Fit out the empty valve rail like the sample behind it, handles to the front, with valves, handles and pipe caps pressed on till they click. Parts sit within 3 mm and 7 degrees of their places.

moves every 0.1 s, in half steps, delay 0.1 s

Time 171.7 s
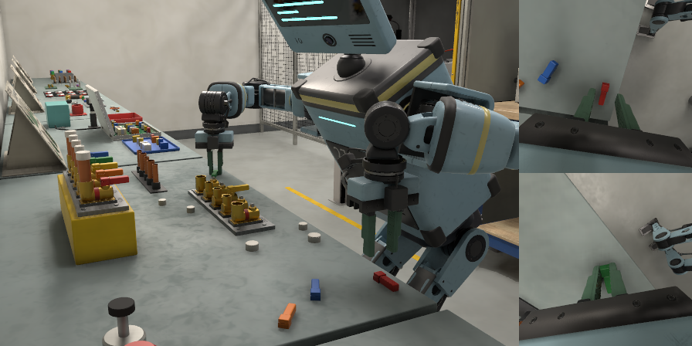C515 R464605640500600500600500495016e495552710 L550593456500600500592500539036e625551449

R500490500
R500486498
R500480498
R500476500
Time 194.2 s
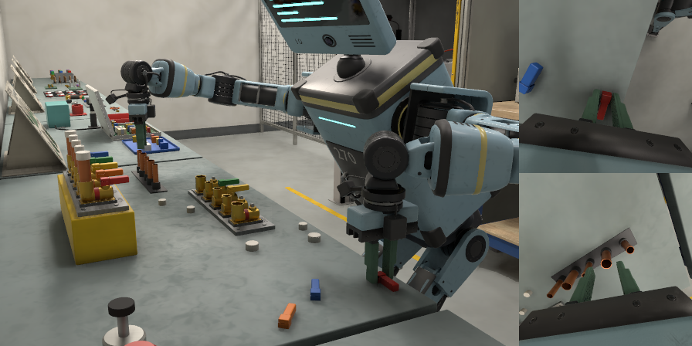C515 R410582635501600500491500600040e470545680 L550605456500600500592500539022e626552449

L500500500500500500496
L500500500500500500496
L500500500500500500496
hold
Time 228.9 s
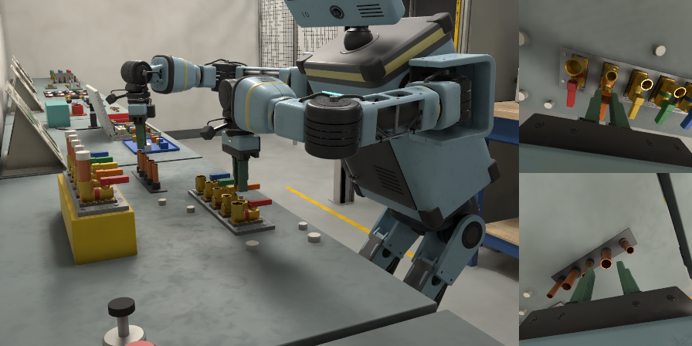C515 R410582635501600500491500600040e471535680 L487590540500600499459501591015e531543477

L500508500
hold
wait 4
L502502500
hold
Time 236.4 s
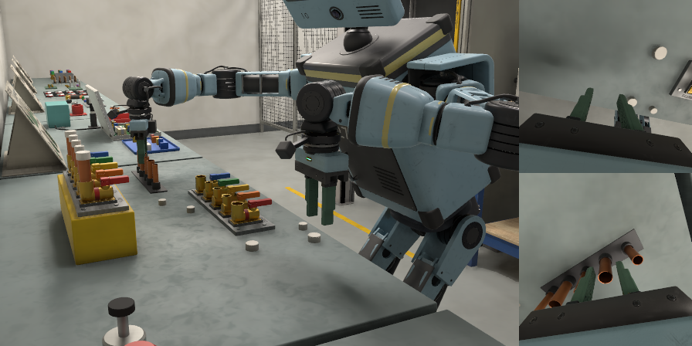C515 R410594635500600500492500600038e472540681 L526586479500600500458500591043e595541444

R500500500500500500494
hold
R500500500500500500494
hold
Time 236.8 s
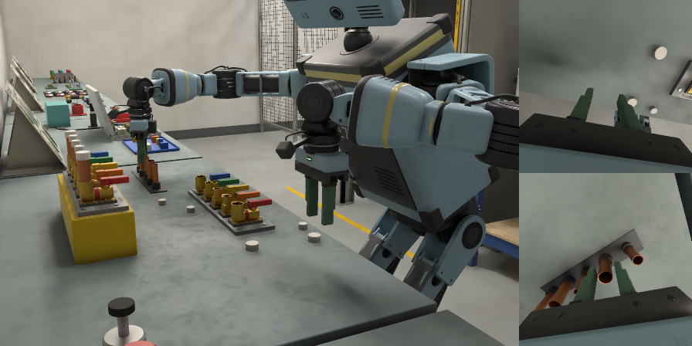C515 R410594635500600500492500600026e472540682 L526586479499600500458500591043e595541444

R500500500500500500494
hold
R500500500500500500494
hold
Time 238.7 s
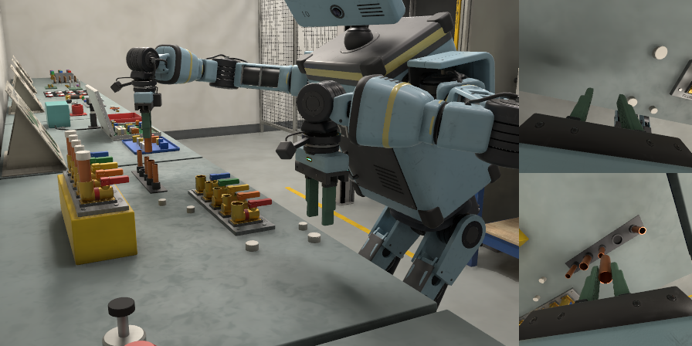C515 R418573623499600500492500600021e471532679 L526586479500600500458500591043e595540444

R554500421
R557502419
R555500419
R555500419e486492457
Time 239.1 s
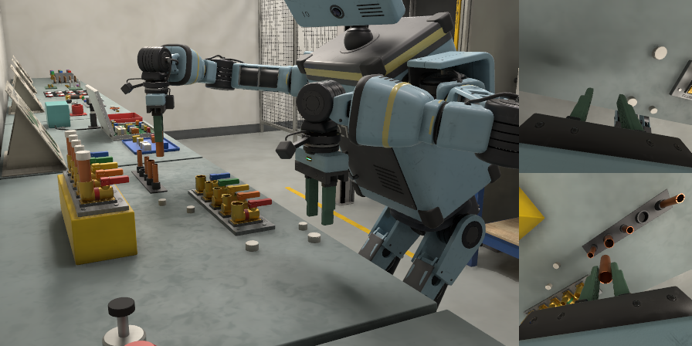C515 R430573606499600500492500600021e468532673 L526586479500600500458500591043e595540444

R555500419
R555498419
R553500418
R553502420
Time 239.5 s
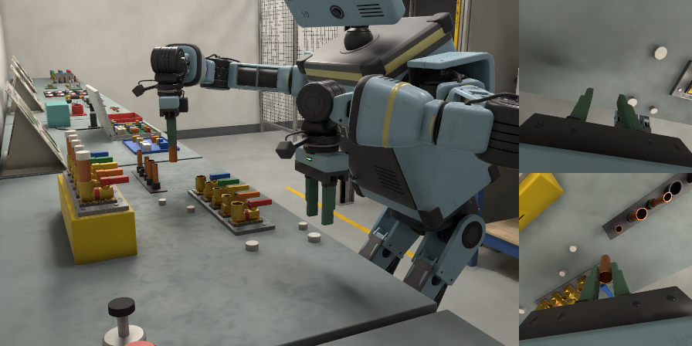C515 R442572588500600500492500600021e465531662 L526586479500600500458500591043e595540444

R554502421
R555500419
R555500417
R553498418e500490424
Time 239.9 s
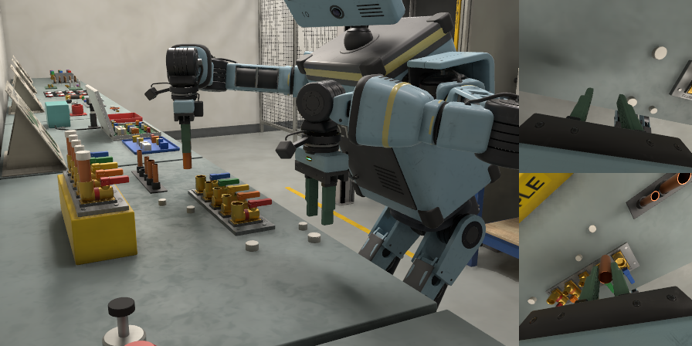C515 R454573570500600500492500600021e463531648 L526586479500600500458500591043e595540444

R553498420
R553498420
R554498421
R554500421
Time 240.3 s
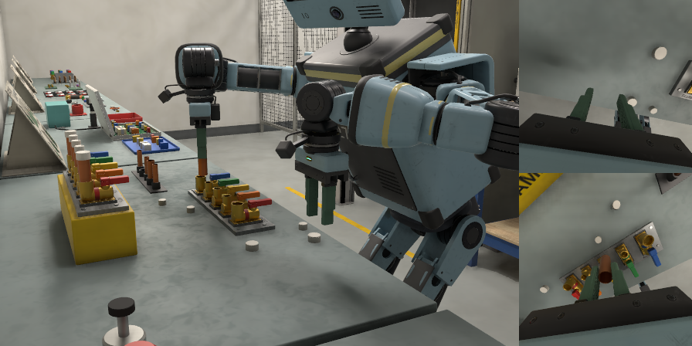C515 R466572553500600500492500600021e464529631 L526586479499600500458500591043e595541444

R553500418
R553500420
R550500424
R544502430
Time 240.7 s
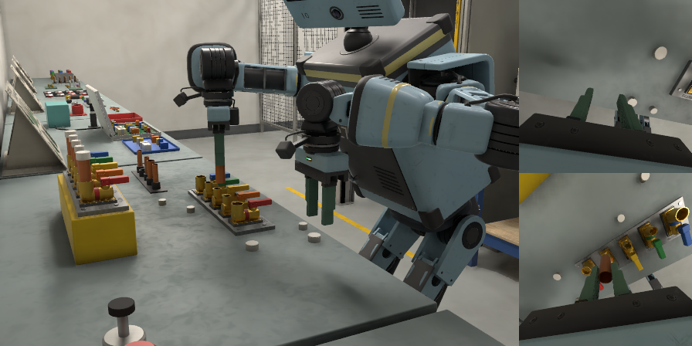C515 R476572537500600500492500600021e469529613 L526586479500600500458500591043e595541444

R539506442
R532510452
R520520470
R510526486
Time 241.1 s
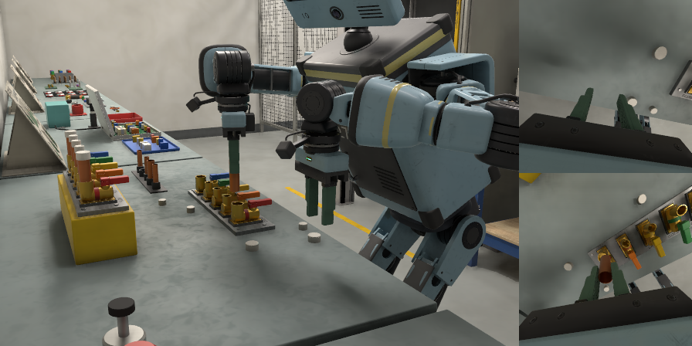C515 R485574523500600500492500600021e475529600 L526586479500600500458500591043e595541444

R503522497
R500514500
R500508500
hold
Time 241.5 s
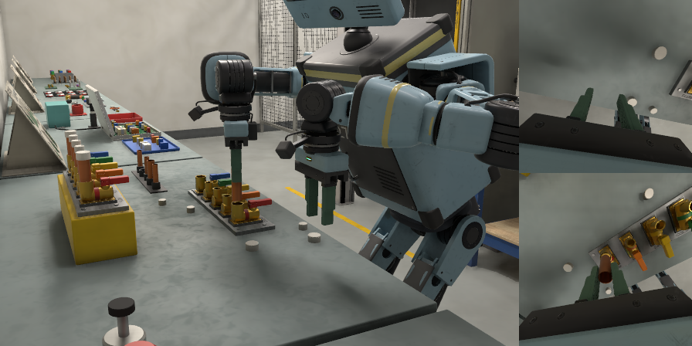C515 R486578522500600500492500600021e476531598 L526586479500600500458500591043e595541444

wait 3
R500502500
R501504502
R501506502
R500506500
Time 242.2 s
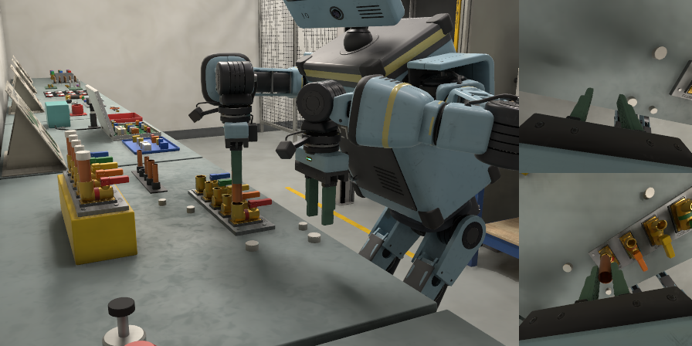C515 R486579522500600500492500600021e476532598 L526586479500600500458500591043e595541444

hold
R500502500
hold
hold
hold
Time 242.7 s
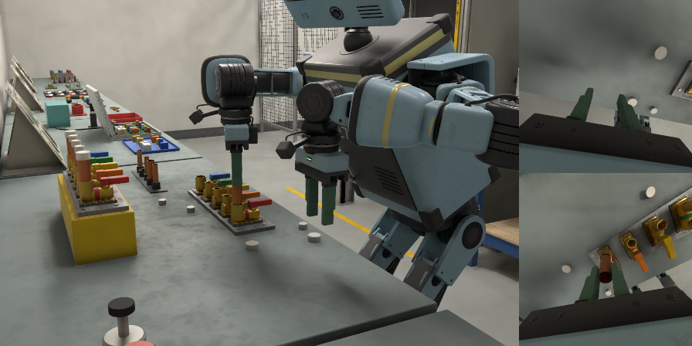C515 R486580522500600500492500600021e476532598 L526586479500600500458500591043e595541444

R500502500
hold
R500504500
R500504500
R500506500
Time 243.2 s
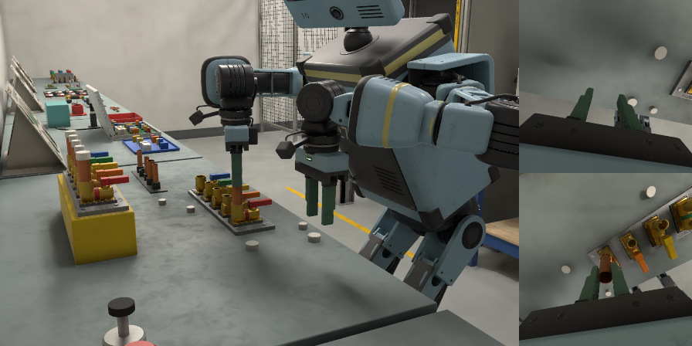C515 R486581522500600500492500600021e476532598 L526586479499600500458500591043e595541444

hold
R500504500
R500504500
R500506500
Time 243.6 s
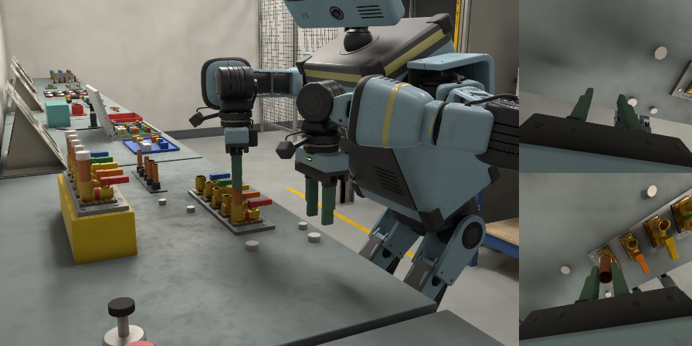C515 R486582522500600500492500600021e476533599 L526586479499600500458500591043e595541444

R500504500
R500504500
R500504500
R500504500
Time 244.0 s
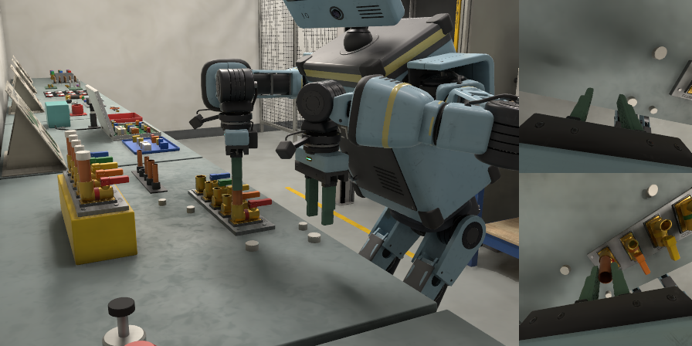C515 R486583522500600500492500600021e475533599 L526586479499600500458500591043e595541444

R500504500
R500506500
hold
R500502500
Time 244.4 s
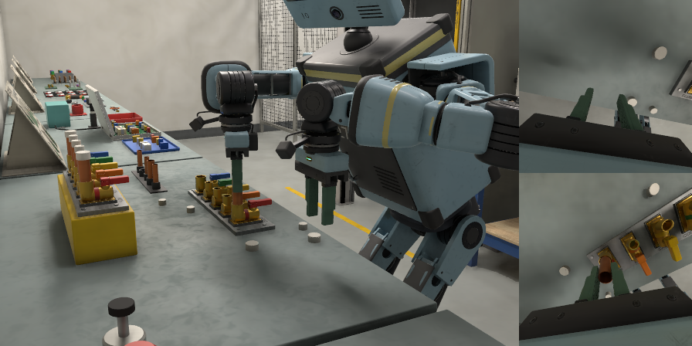C515 R486584522500600500492500600021e475534599 L526586479500600500458500591043e595541444

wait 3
R500502500
R500504500
R500506500
hold
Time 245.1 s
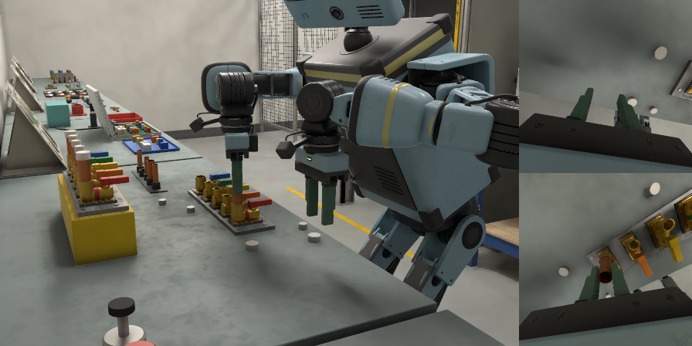C515 R486585522500600500492500600021e475535599 L526586479500600500458500591043e595541444

R500506500
hold
hold
R500504500
hold
hold
R500500500500500500515
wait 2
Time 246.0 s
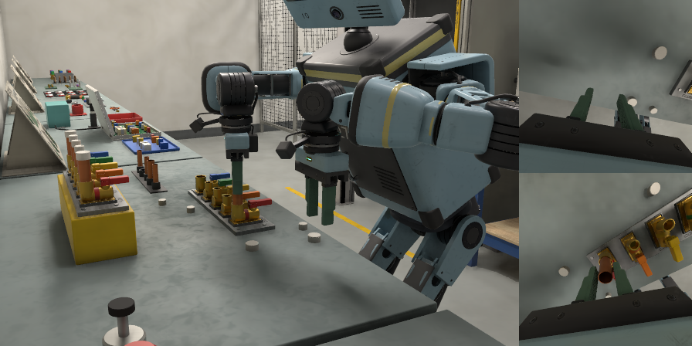C515 R486585522500600500492500600028e475535599 L526586479500600500458500591043e595541444

hold
R500498500
R500496500
R500486500
R500474500
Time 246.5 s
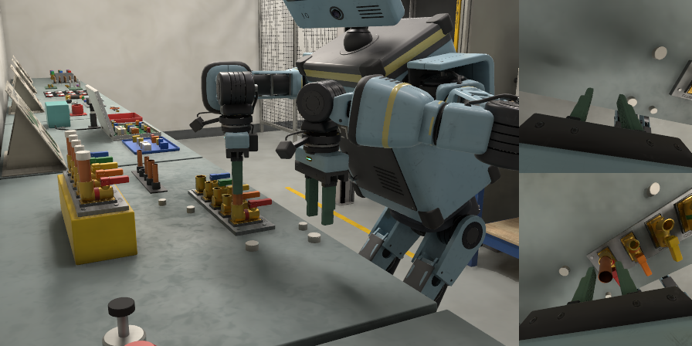C515 R486584522500600500492500600036e475534599 L526586479499600500458500591043e595541444

R494466507
R487462519500500498500
R476466539
R463480557
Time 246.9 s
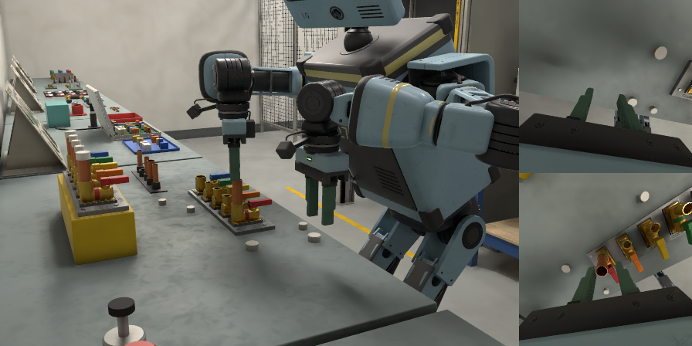C515 R484576525500600500492500600036e475531600 L526586479499600500458500591043e595541444

R454494571
R447500580
R445500583
R445500583
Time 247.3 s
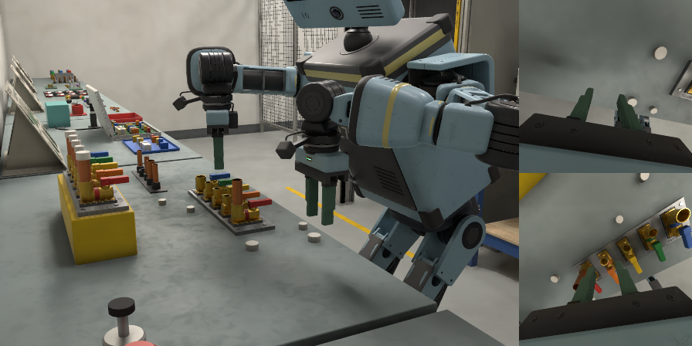C515 R474575541500600500492500600036e468530615 L526586479499600500458500591043e595541444

R445500583500500500503
R445500583
R447500584
R447500584
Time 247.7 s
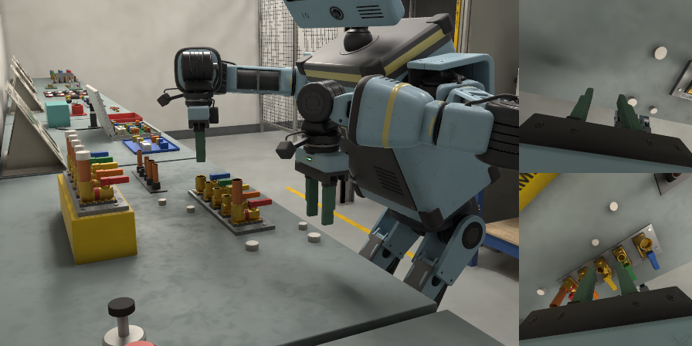C515 R462575559500600499492501600036e463532634 L526586479499600500458500591043e595541444

R445500583502500500496
R445500583
R445500583e507498572
R445500581
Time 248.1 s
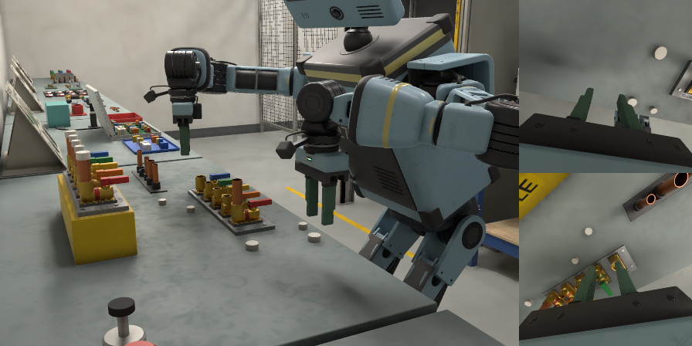C515 R450575578500600500492500600034e463533651 L526586479499600500458500591043e595541444

R447500582
R447500584
R444500585
R442500585
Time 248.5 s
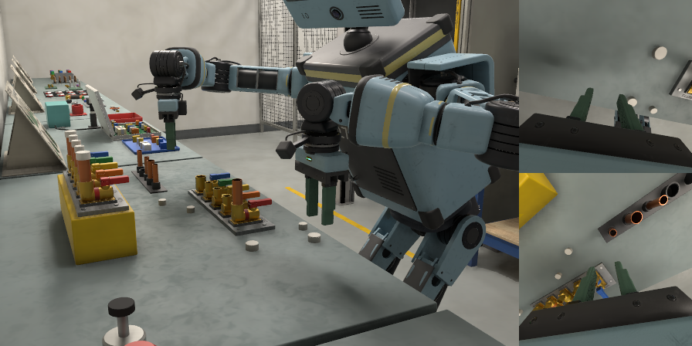C515 R438575596500600500492500600034e466533665 L526586479499600500458500591043e595541444

R442500585500500498503
R447500584
R447500584502500500496e516494537
R445500583
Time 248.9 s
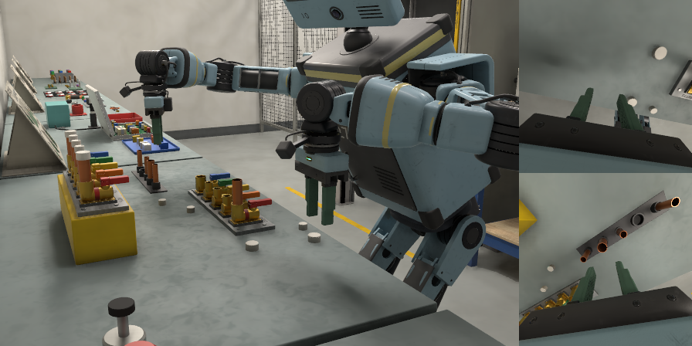C515 R426575615501600500491500600037e469534675 L526586479499600500458500591043e595541444

R445500583
R447498584
R447500582
R450502576
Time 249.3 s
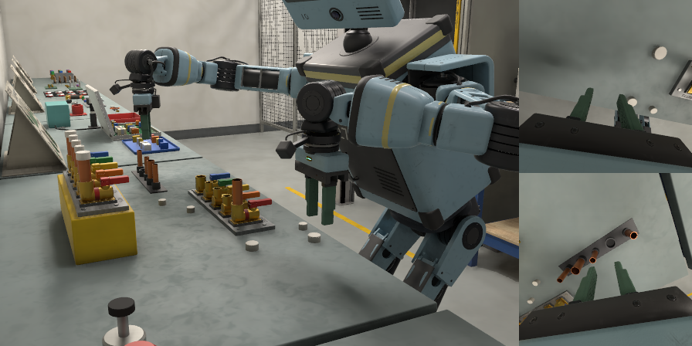C515 R415575631501600500491500600033e472534681 L526586479499600500458500591043e595541444

R458508564
R465518551500500502503
R475528535
R489534518502500500495
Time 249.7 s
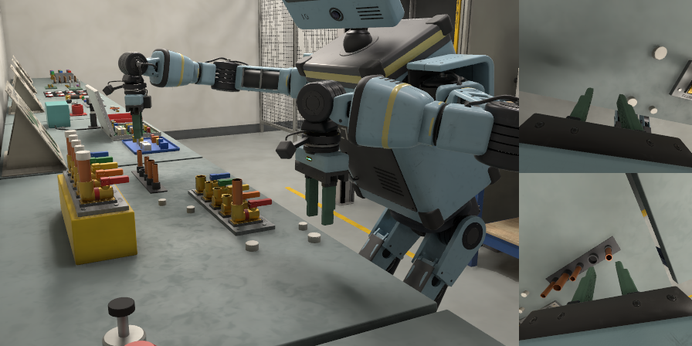C515 R405577646501600500491500600036e472534682 L526586479499600500458500591043e595541444

R497530503
R500520500
R500512500
hold
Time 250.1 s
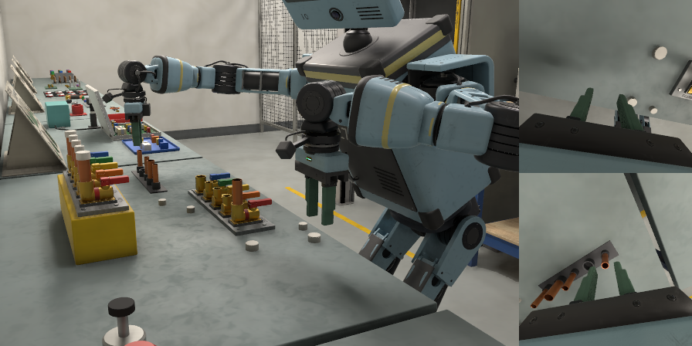C515 R404583647501600501491499600031e472537682 L526586479500600500458500591043e595541444

hold
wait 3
R502520499
R502540499498500501500
R502548499
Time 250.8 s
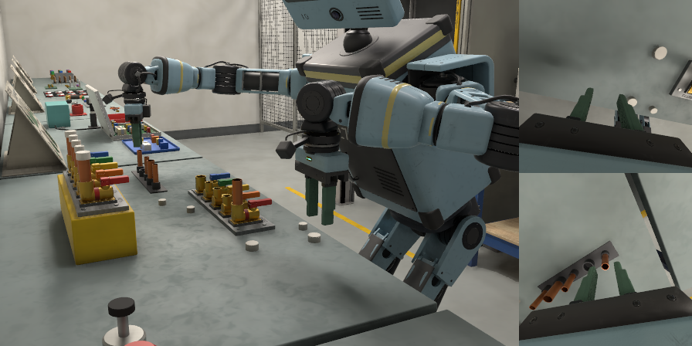C515 R404585647501600501491499600031e472538682 L526586479499600500458500591043e595541444

R502544499
R502528499e501502502
hold
hold
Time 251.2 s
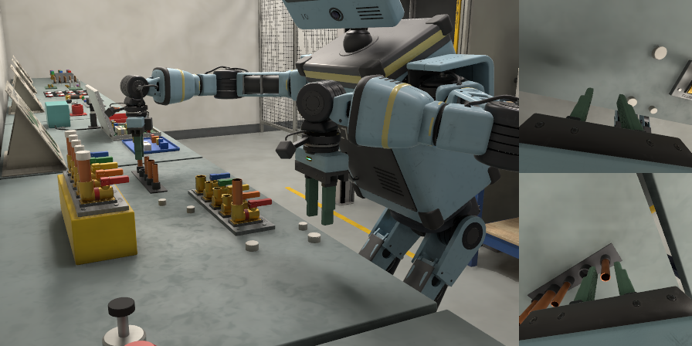C515 R405594647500600500491500600031e473540683 L526586479499600500458500591043e595541444

R500500500500500500494
hold
R500500500500500500494
hold
